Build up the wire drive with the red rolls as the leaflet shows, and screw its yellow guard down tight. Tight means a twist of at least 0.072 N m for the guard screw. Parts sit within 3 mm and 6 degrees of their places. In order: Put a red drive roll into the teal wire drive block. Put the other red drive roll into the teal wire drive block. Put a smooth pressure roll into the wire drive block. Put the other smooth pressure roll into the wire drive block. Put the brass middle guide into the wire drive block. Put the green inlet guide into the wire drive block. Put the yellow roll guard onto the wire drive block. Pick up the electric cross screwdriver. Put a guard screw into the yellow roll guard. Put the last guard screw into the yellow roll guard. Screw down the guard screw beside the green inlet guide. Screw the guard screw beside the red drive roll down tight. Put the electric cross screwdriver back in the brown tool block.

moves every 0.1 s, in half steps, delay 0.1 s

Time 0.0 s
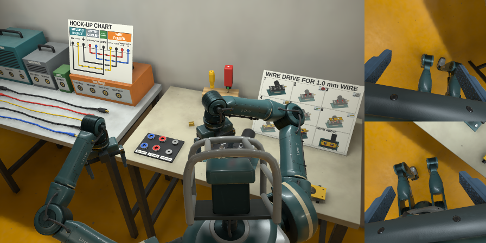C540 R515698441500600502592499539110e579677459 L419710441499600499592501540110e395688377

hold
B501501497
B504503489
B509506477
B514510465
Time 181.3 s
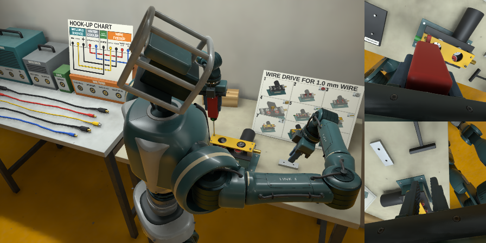C540 R584719452468594513459499409019e584660371 L518698506499600499597501476042e461646556

L507460494
L515442486
L537438471e553458490
L549472462e569464487
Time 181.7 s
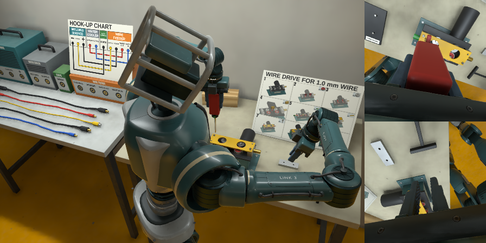C540 R584719452468594513459499409019e584659371 L522690503499600499597501474042e467641555

L559502462e578476483
L559504462e577482479
L556500459e571486478
L556500457e570486474
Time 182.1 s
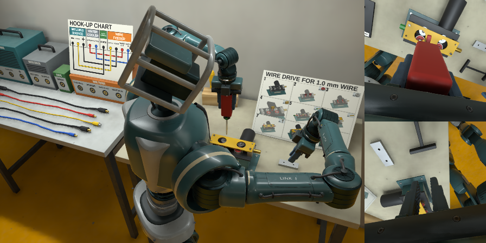C540 R584719452468594513459499409019e584660371 L534690495498600499597502474042e483637551

L556500459e567488471
L556498459e564488467
L554498459e560490466
L553500460
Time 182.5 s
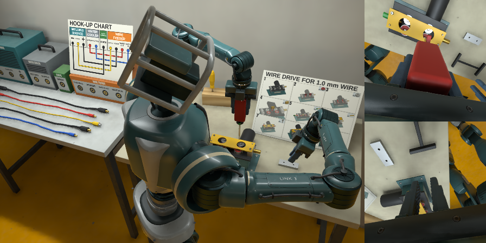C540 R584719452468594513459499409019e584660371 L546690487498600499597502474042e497634544

L542508468
L530518477
L516520488
L509514494
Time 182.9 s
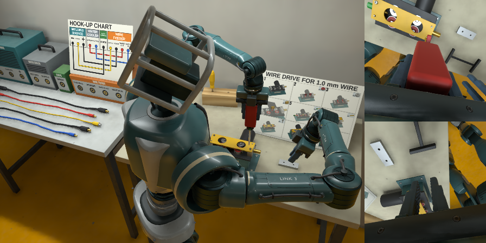C540 R584719452468594513459499409019e584660371 L553694481498600499597502474042e505635540

L503506497
hold
hold
hold
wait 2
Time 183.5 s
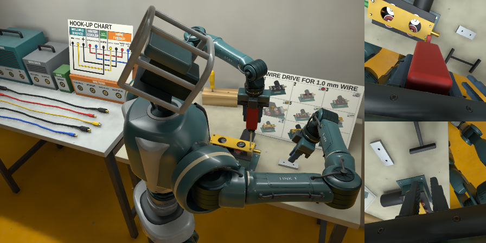C540 R584719452468594513459499409019e584660371 L553695481498600499597501474042e505636539

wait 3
L502500500
L502502500
L502504500
L500504500
L500504500
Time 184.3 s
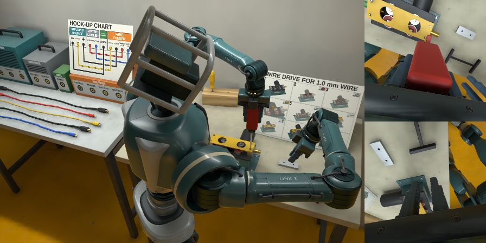C540 R584719452468594513459499409019e584660371 L554696481498600499597501474042e506636539

L500504500
L500504500
L498504500
L500504500
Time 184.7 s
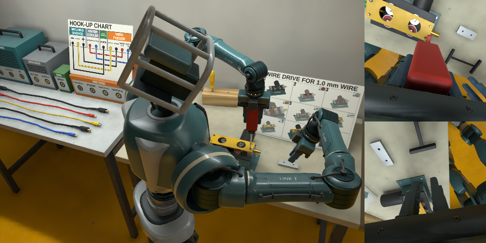C540 R584719452468594513459499409019e584660371 L554697481498600499597501474042e506637539

L500506500
hold
hold
hold
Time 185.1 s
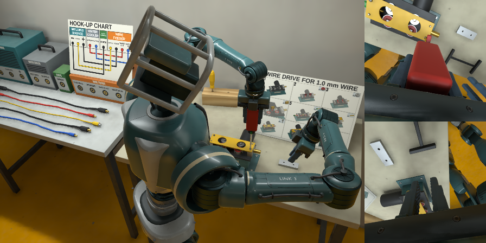C540 R584719452468594513459499409019e584660371 L554697481498600499597501474042e506637539

hold
hold
hold
hold
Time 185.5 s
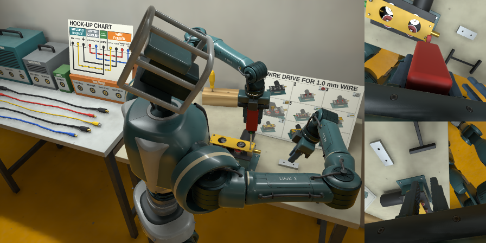C540 R584719452468594513459499409019e584660371 L554697481498600499597501474042e506637539

hold
hold
hold
hold
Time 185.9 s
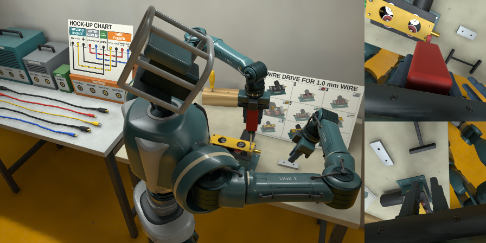C540 R584719452468594513459499409019e584660371 L554697481498600499597501474042e506637539

L502506500
hold
hold
hold
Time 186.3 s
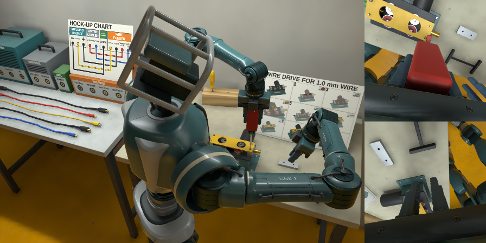C540 R584719452468594513459499409019e584660371 L554697481498600500597502474042e506637539

hold
hold
hold
hold
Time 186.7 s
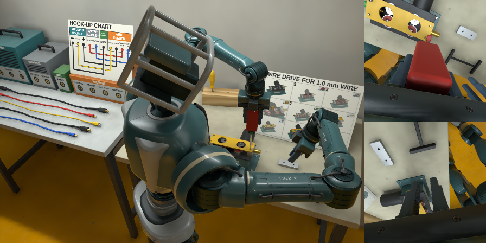C540 R584719452468594513459499409019e584660371 L554697481498600500597502474042e506637539

hold
hold
hold
hold
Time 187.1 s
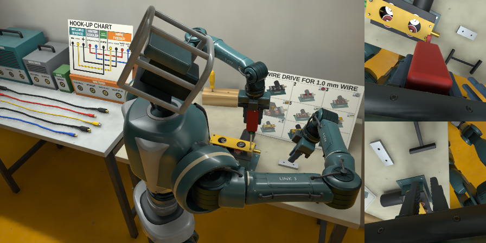C540 R584719452468594513459499409019e584660371 L554697481498600500597502474042e506637539

hold
L500506500
hold
L500506502
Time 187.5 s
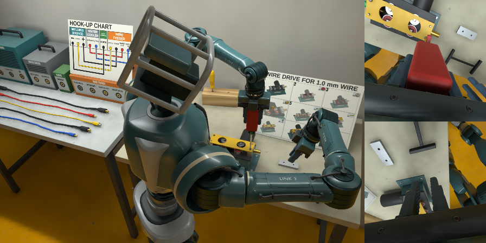C540 R584719452468594513459499409019e584660371 L554697481498600500597502474042e506637539

hold
hold
hold
hold
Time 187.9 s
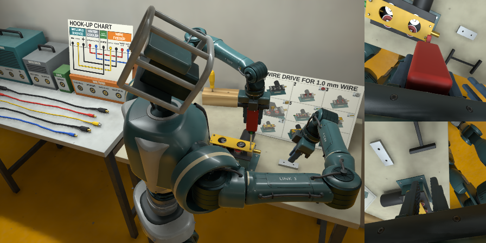C540 R584719452468594513459499409019e584660371 L554697481498600499597502474042e506637539

hold
hold
L500506500
hold
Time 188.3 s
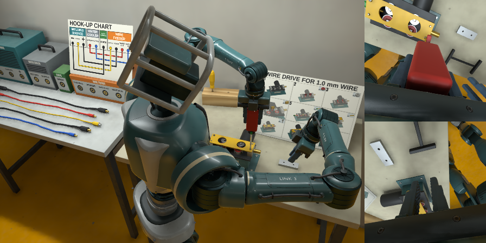C540 R584719452468594513459499409019e584660371 L554697481498600499597502474042e506637539

hold
hold
hold
hold
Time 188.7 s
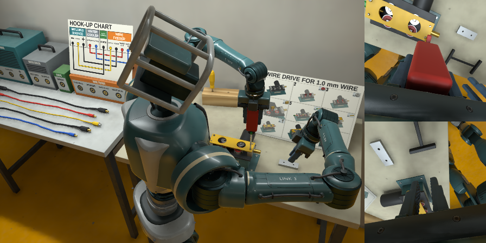C540 R584719452468594513459499409019e584660371 L554697481498600499597501474042e506637539

hold
L500506502
hold
hold
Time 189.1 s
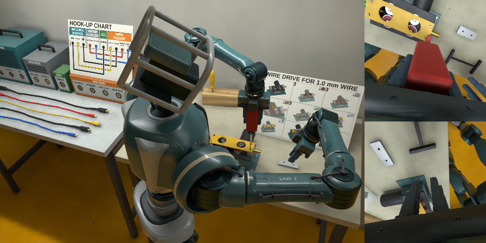C540 R584719452468594513459499409019e584660371 L554697481498600499597501474042e506637539

hold
L500506500
hold
hold
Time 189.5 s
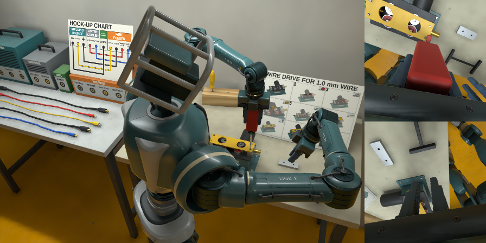C540 R584719452468594513459499409019e584660371 L554697481498600499597501474042e506637539

hold
hold
hold
hold
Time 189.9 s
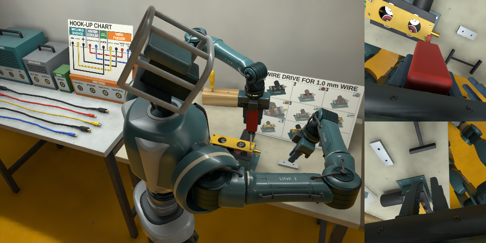C540 R584719452468594513459499409019e584660371 L554697481498600499597501474042e506637539

hold
L500506502
hold
hold
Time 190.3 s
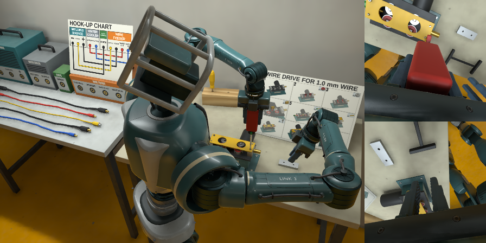C540 R584719452468594513459499409019e584660371 L554697481498600499597501474042e506637539

hold
hold
hold
L500506500
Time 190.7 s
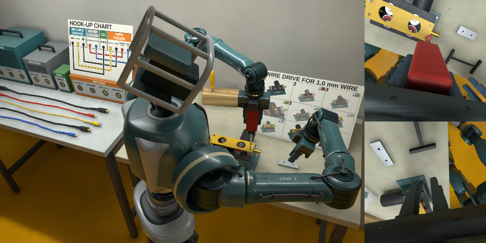C540 R584719452468594513459499409019e584660371 L554697481498600499597501474042e506637539

hold
hold
hold
hold
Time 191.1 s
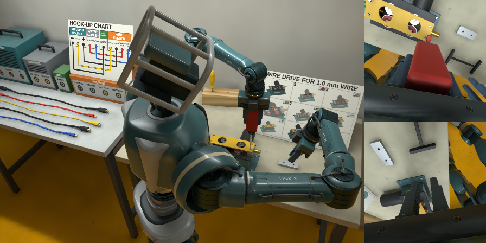C540 R584719452468594513459499409019e584660371 L554697481498600499597501474042e506637539

hold
hold
hold
hold
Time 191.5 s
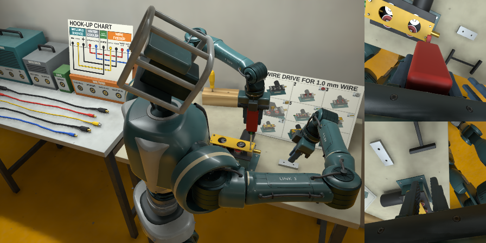C540 R584719452468594513459499409019e584660371 L554697481498600499597501474042e506637539

hold
hold
hold
hold
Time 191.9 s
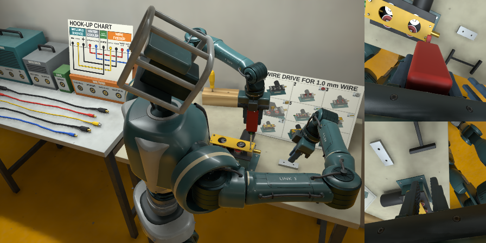C540 R584719452468594513459499409019e584660371 L554698481498600499597501474042e506637539

hold
hold
hold
hold
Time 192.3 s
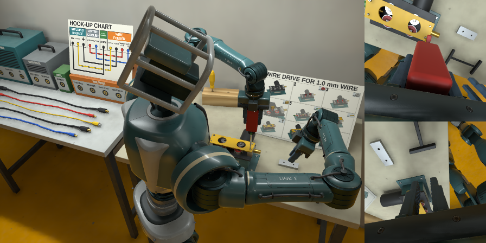C540 R584719452468594513459499409019e584660371 L554698481498600499597501474042e506637539

hold
hold
hold
hold
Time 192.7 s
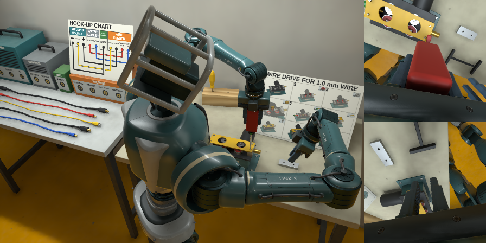C540 R584719452468594513459499409019e584660371 L554698481498600499597501474042e506637539

hold
hold
hold
hold
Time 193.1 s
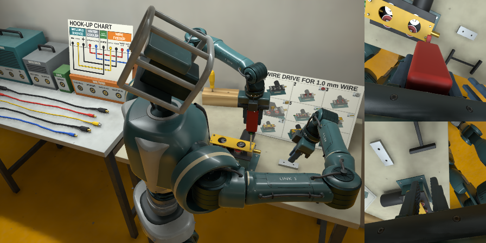C540 R584719452468594513459499409019e584660371 L554698481498600499597501474042e506637539

hold
L500506500
hold
hold
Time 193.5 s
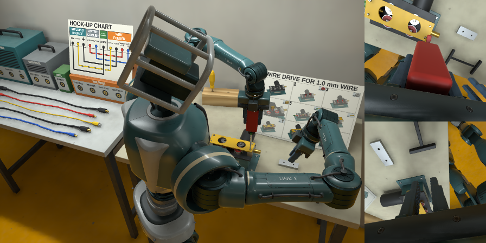C540 R584719452468594513459499409019e584660371 L554698481498600499597501474042e506637539

hold
hold
hold
hold
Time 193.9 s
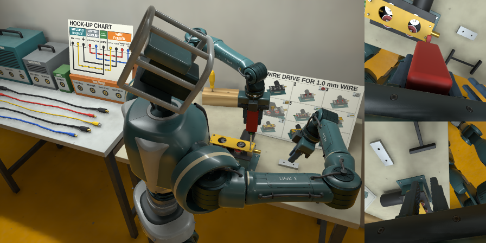C540 R584719452468594513459499409019e584660371 L554698481498600499597501474042e506637539

L500508500
hold
hold
hold
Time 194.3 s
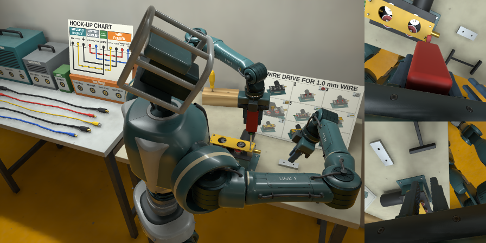C540 R584719452468594513459499409019e584660371 L554698481498600500597501475042e506637539

hold
hold
hold
hold
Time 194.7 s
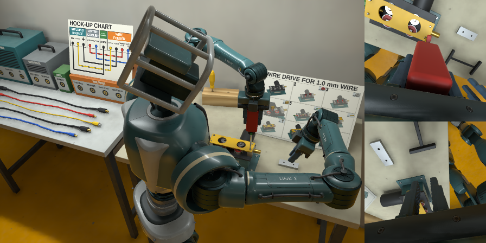C540 R584719452468594513459499409019e584660371 L554698481498600499597501476042e506637539

hold
hold
hold
hold
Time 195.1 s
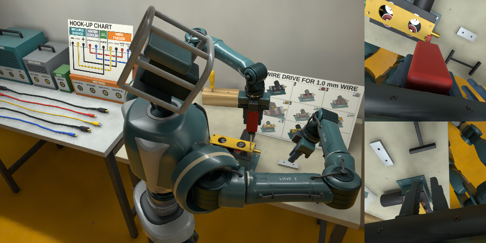C540 R584719452468594513459499409019e584660371 L554698481498600499597501477042e506637539

hold
L500484500
L501464504
L499444523
L496430548
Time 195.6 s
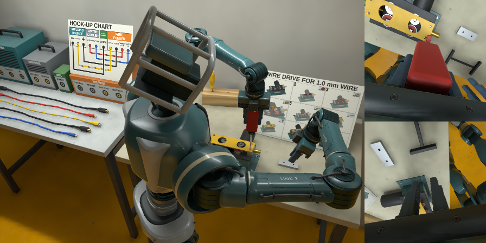C540 R585720452468594513459499409019e584660371 L554697482498600497597501475041e504638541

L491438578e447478528
L489488597e440504536
L495506606e438516536
L494508602e443518531
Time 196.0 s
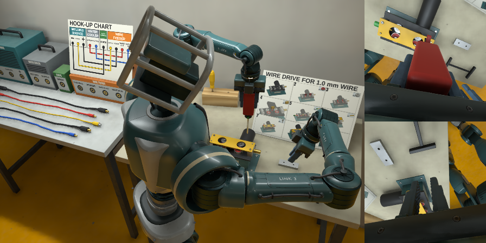C540 R584719452468594513459499409019e584660371 L552690501499600499597501474042e492637547

L491506600e446518526
L494504602e449514521
L494504602500498500500
L492502602
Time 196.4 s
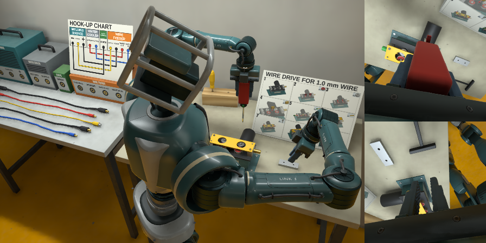C540 R584719452468594513459499409019e584660371 L551691523499600499597501475042e481640552

L488502601
L488502601
L488504603
L490504601
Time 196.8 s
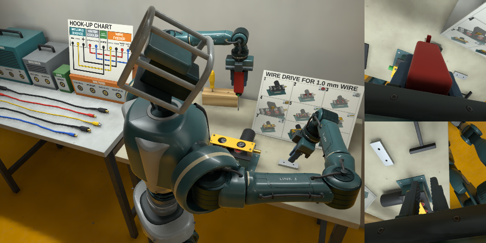C540 R584719452468594513459499409019e584660371 L548692544498600498597501475042e474644555

L491502600
L491502600e494500501
L492502602e500498500
L492502602e506500499
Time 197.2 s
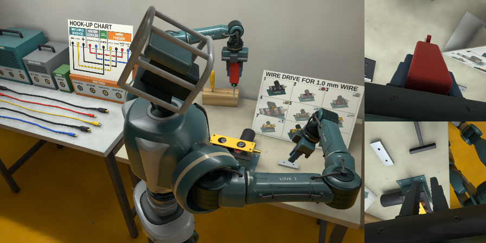C540 R584719452468594513459499409019e584660371 L546693566498600498597501475042e472645555

L494502602
L494502604
L494506602
L494512592
